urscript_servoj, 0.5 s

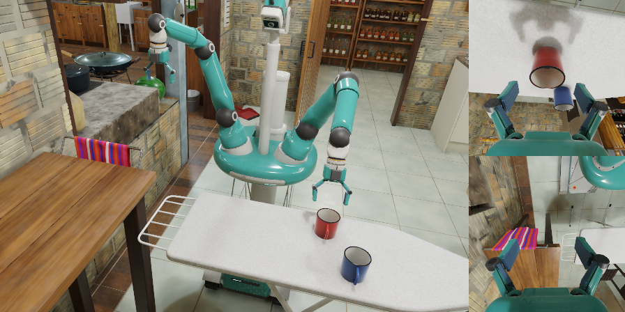R joints 17 -6 67 -21 111 -26, 283 -434 1266, 0 0 -100, 0 100 0, 96. L joints 7 20 99 -28 41 12, 550 317 997, 35 3 -94, -8 100 0, 96. Torso joints 529. Camera 1598 198 1737, -85 -19 -50, -24 97 5
servoj([0.2917, -0.1043, 1.1750, -0.3601, 1.9435, -0.4455]) # right
rq_move(0) # right
servoj([0.1193, 0.3437, 1.7328, -0.4839, 0.7094, 0.2162]) # left
rq_move(0) # left
set_torso([0.529])

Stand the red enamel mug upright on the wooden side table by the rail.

servoj([0.1714, 0.5105, 1.6974, -0.5486, 0.5746, 0.2613]) # left
